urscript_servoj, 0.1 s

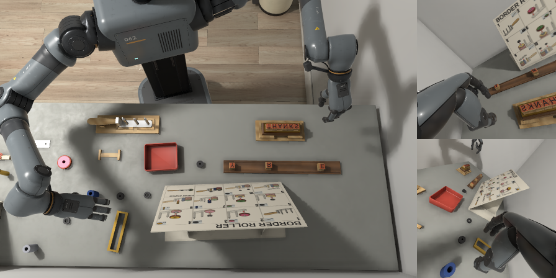R joints 27 67 -8 103 98 -83 -37, 554 -315 135, -1 0 -100, 43 90 0, 60, tips 17 10 124, 27 86 125, 6 89 124, -16 86 121. L joints -36 80 44 124 78 -65 22, 460 476 182, 2 -1 -100, -100 -4 -2, 19, tips 17 -22 124, 26 -71 125, 6 -44 75, -13 -40 66. Torso joints 588. Base. Camera 696 31 1107, -25 6 -97, 25 97 -1
servoj([0.4765, 1.1775, -0.1448, 1.7947, 1.7154, -1.4430, -0.6377]) # right
rq_move(95) # right
set_thumb([0.017, 0.010, 0.124]) # right
set_index([0.027, 0.086, 0.125]) # right
set_middle([0.006, 0.089, 0.124]) # right
set_ring([-0.016, 0.086, 0.121]) # right
servoj([-0.6229, 1.3934, 0.7691, 2.1615, 1.3656, -1.1399, 0.3783]) # left
rq_move(203) # left
set_thumb([0.017, -0.022, 0.124]) # left
set_index([0.026, -0.071, 0.125]) # left
set_middle([0.006, -0.044, 0.075]) # left
set_ring([-0.013, -0.040, 0.066]) # left
set_torso([0.588])
set_base([0.000, 0.000, 0.0000])

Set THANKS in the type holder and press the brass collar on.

servoj([0.5882, 1.0938, -0.2428, 1.6655, 1.6537, -1.4319, -0.6824]) # right
rq_move(94) # right
set_thumb([0.017, 0.009, 0.124]) # right
set_middle([0.006, 0.088, 0.124]) # right
set_ring([-0.016, 0.084, 0.121]) # right
servoj([-0.6229, 1.3928, 0.7696, 2.1615, 1.3667, -1.1403, 0.3777]) # left
rq_move(204) # left
set_thumb([0.017, -0.021, 0.124]) # left
set_middle([0.006, -0.043, 0.074]) # left
set_ring([-0.013, -0.041, 0.066]) # left
